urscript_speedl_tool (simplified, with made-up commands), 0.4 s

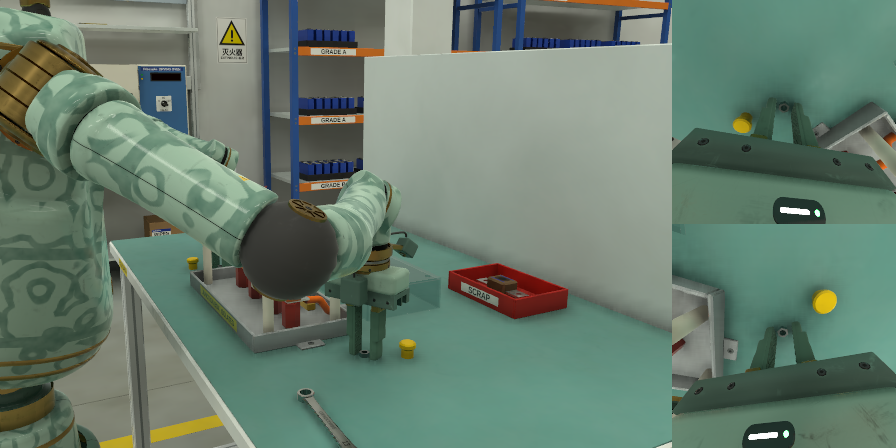R 44 378 863, 0 100 -1, 84 0 -54, 23. L -236 379 1289, 0 100 0, 84 0 -55, 23. Base. Camera 392, 0 22 97, 100 0 0

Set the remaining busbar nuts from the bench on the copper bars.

right: speedl(in_tool([-0.001, -0.001, -0.001, 0.00, 0.00, 0.00]), a=5)
right: rq_move(255)
left: speedl(in_tool([0.001, 0.001, -0.001, 0.00, 0.00, 0.00]), a=5)
left: rq_move(255)
set_base([0.000, 0.000, 0.000])
